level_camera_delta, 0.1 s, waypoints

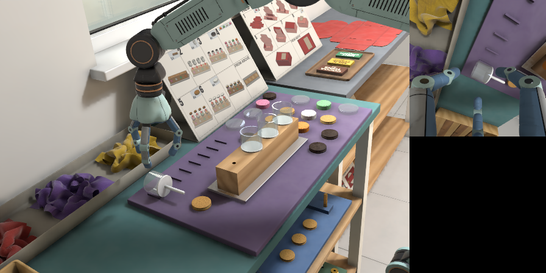R -178 535 908, -9 99 -9, 78 2 -63, 75, tips 0 -45 147, 39 22 147, -39 23 147. Base. Camera 651, -5 48 87, 99 10 0

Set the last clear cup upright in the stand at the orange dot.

R484521496490495493501t500500500i500500500m500500500 B500500500
